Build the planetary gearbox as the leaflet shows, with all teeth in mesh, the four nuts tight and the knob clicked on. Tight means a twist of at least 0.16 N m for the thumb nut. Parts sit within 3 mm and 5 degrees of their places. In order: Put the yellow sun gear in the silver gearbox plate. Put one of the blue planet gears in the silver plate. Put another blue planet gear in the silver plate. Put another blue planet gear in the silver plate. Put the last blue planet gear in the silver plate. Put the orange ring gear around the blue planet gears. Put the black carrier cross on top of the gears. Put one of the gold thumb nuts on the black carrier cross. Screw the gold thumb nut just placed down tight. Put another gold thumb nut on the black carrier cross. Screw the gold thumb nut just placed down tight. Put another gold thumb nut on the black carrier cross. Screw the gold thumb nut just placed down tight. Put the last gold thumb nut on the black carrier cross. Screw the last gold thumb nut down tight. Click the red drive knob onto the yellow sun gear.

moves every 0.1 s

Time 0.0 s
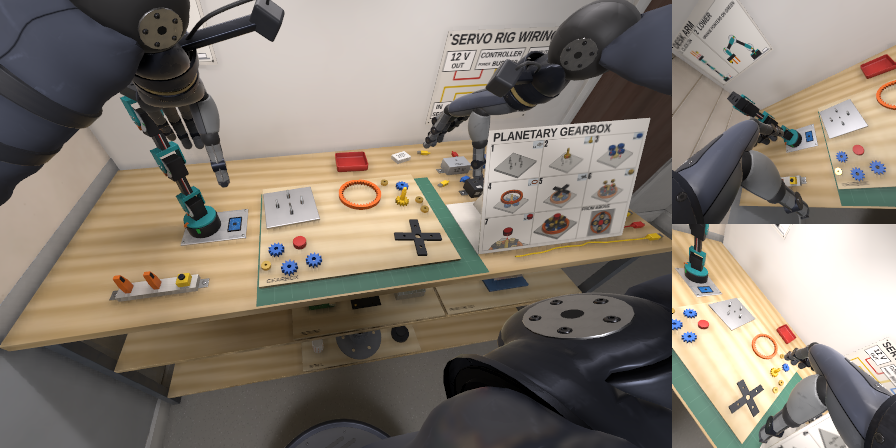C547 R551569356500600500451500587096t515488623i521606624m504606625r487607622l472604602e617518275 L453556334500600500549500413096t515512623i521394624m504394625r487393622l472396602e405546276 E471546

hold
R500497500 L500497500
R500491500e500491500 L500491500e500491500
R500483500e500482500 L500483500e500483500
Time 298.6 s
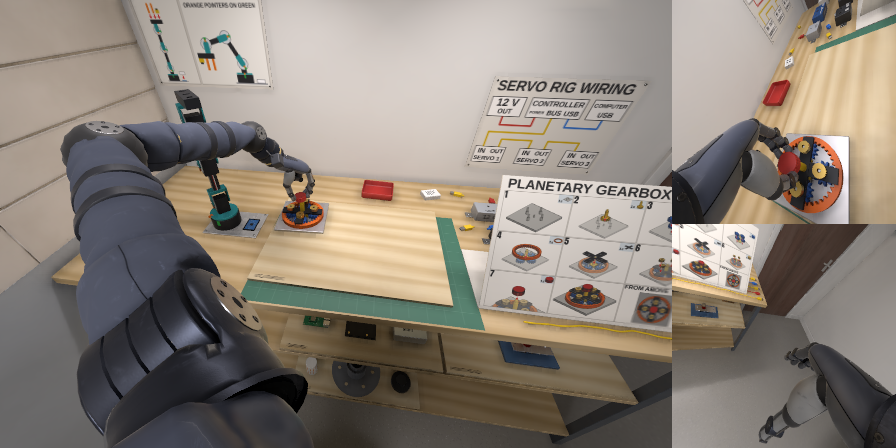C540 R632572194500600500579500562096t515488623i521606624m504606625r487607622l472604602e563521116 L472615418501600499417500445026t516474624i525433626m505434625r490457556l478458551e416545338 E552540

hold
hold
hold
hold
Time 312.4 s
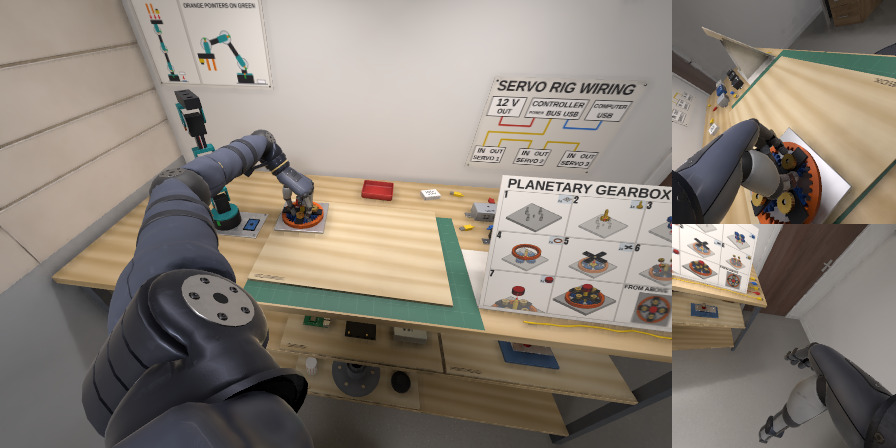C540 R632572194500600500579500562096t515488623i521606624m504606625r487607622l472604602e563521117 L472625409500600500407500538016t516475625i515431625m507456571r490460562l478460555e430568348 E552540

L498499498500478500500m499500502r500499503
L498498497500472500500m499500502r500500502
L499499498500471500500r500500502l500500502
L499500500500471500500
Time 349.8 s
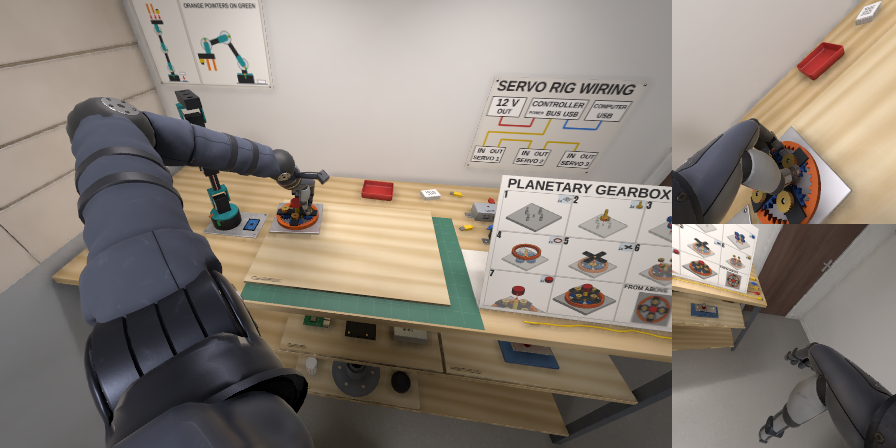C540 R632572194500600500579500562096t515488623i521606624m504606625r487607622l472604602e563521117 L476625416500600500472500404008t523468624i515436626m506455563r490458556l478458551e421538341 E552540

Lt499503500i500498500
Lt496512500i500490500m500500502r500502503l500502504
Lt494512500i500489500m500503505r500502506l500501503
Lt494507500i500494500m500502508r500501505l501502506
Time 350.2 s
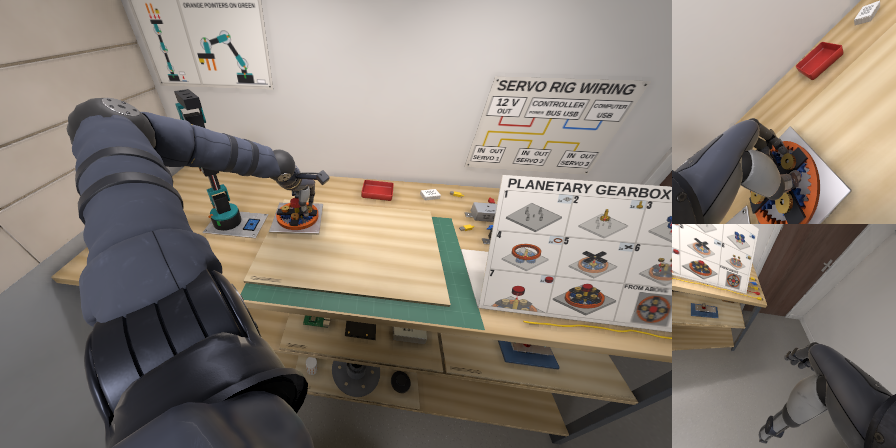C540 R632571194500600500579500562096t515488623i521606624m504606625r487607622l472604602e563521117 L477626415500600500471500404022t519478624i515427626m506456565r490460559l478460554e421538341 E552540

Lm500501508r500500503l501501504
Li500502500m500499506r500500502l500500503
Lr500500502l500500502
Lr500500502l500500502
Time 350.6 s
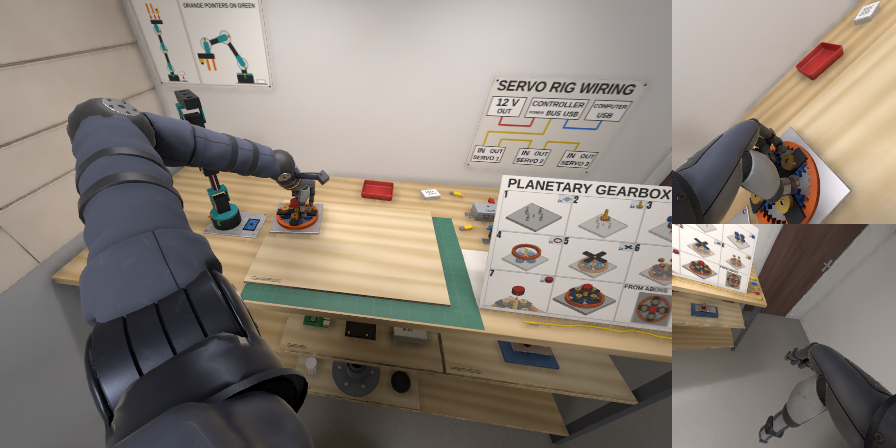C540 R632571194500600500579500562096t515488623i521606624m504606625r487607622l472604602e563521117 L477625416500600500471500404023t516480624i515427626m506457573r490460562l478460558e421538341 E552540

Lm500500501r500500503
Lr500500503
Lr500500503
Lr500500503
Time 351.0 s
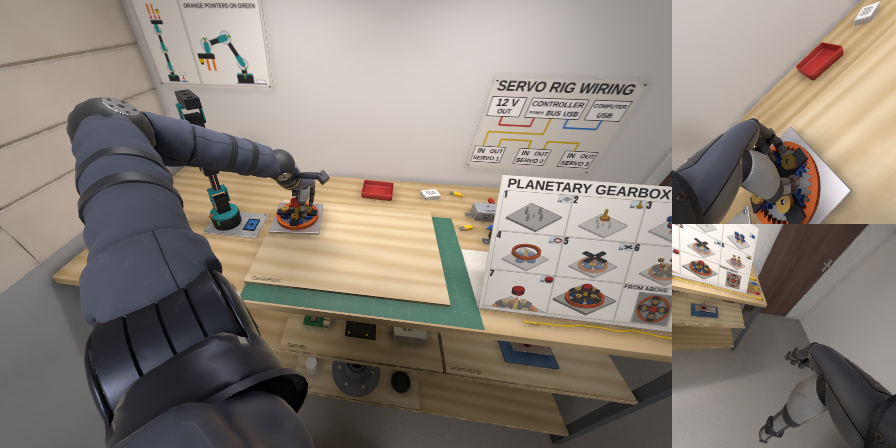C540 R632572194500600500579500562096t515488623i521606624m504606625r487607622l472604602e563521117 L477625416500600500471500404023t516480624i515427626m506457574r490460565l478461559e421538341 E552540

L500499500t500497500i500503500r500500502
L499491500t500493499i501509498m500500499r500499500
L498481501t501482496i502519495m500500497r500500497l501500498e503482496
L496469501500496500500t499500500i500499500m500500501r500500499l501500500
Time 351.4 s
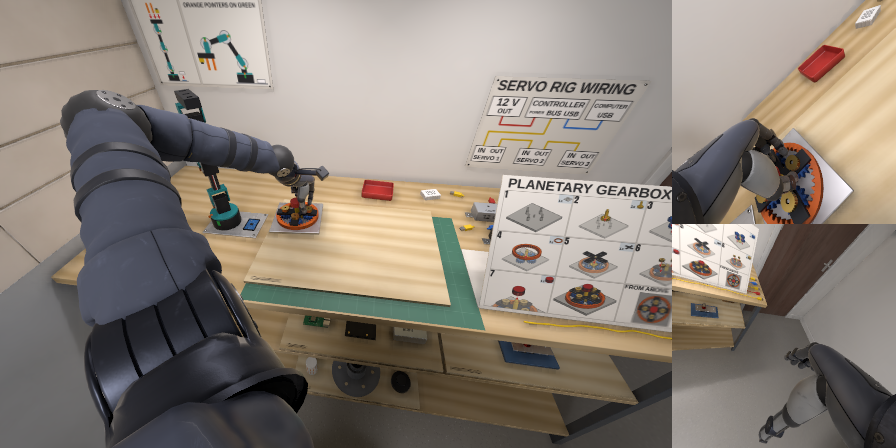C540 R632571194500600500579500562096t515488623i521606624m504606625r487607622l472604602e563521116 L476621415500600500471500404011t516472623i516436624m507457573r490459566l479461559e422534340 E552540

L491464500500490500500i499493502l500500501
L480474500500481500500t499509502m500500502
L470489500500474500500
L465502501500470500500
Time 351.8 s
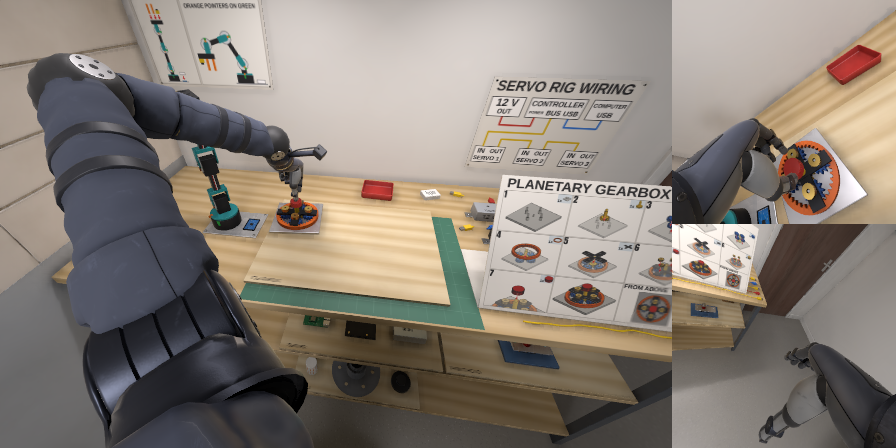C540 R632571194500600500579500562096t515488623i521606624m504606625r487607622l472604602e563521117 L468611416500600500496500400018t515477624i515430626m507457575r490460566l478461560e422525336 E552540

L467510502500472500500
L479522501500481500500e503509507
L492530501500490501500e503517511
L499529500
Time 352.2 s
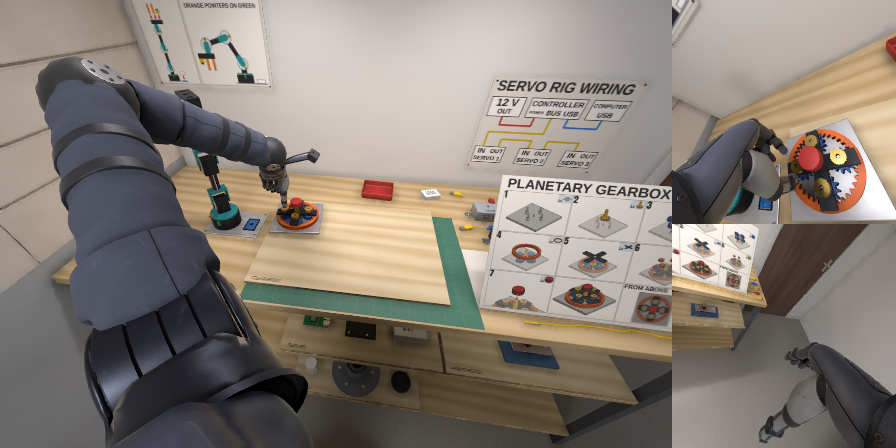C540 R632571194500600500579500562096t515488623i521606624m504606625r487607622l472604602e563521117 L459619416500600500525500403019t515477624i515430626m507457574r490460566l478461560e423528338 E552540

L500522500
L500511499
L500503499
hold
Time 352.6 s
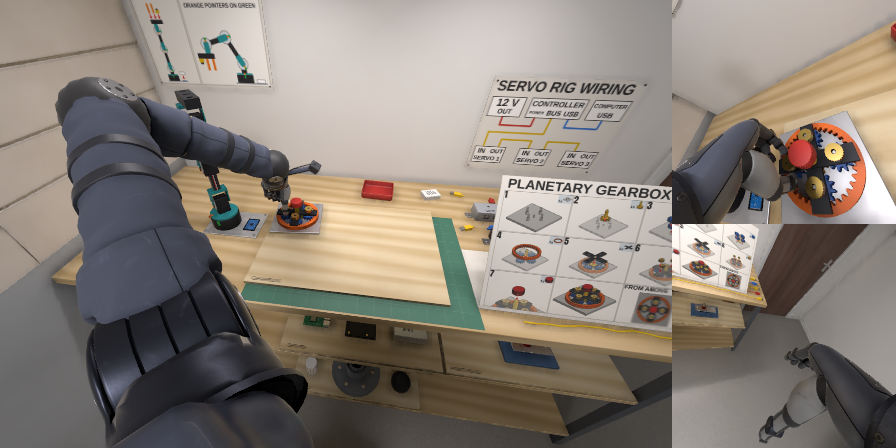C540 R632572194500600500579500562096t515488623i521606624m504606625r487607622l472604602e563521117 L459625416500600500526500403019t515477624i515430626m507457574r490460566l478461560e423532340 E552540

hold
L501501500t500495500i500505500
L502501500t500494500i500506500
L501501500i500506500
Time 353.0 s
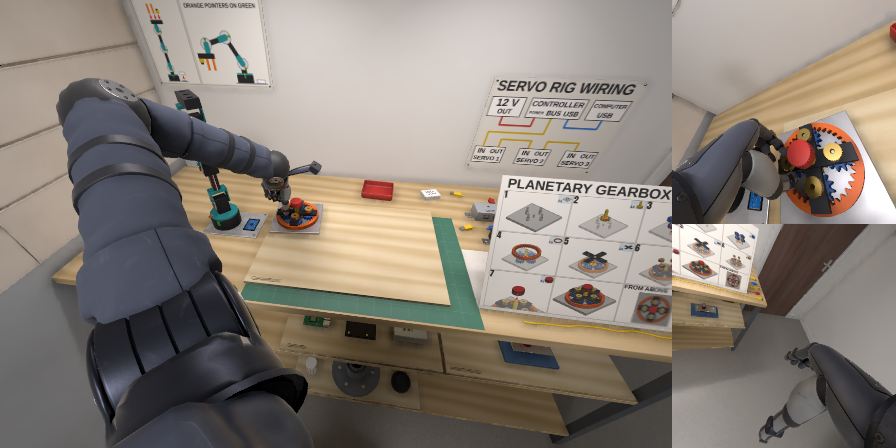C540 R632572194500600500579500562096t515488623i521606624m504606625r487607622l472604602e563521117 L459625416500600500526500403013t515474624i515433626m507457574r490460566l478461560e423532340 E552540

Lt500495500i500506500
Lt500496500i500506500
Lt500496500i500502499
Lt500495498i501509497
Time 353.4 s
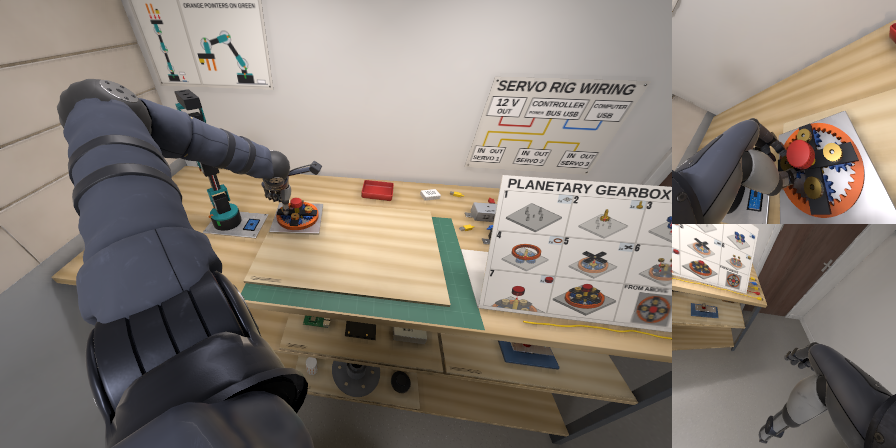C540 R632572194500600500579500562096t515488623i521606624m504606625r487607622l472604602e563521117 L459625416500600500526500403008t515470625i515436626m507457574r490460566l478461560e423533340 E552540

L500500500500502499500t502482494i504521492m500500497r500500498l501500498
L500500500500511499500t503470487i506532485r500500497
L500500499500520500500t504467485i507535483m500500497l501500497
L500500499500525500500i506534483m500500497r500500497
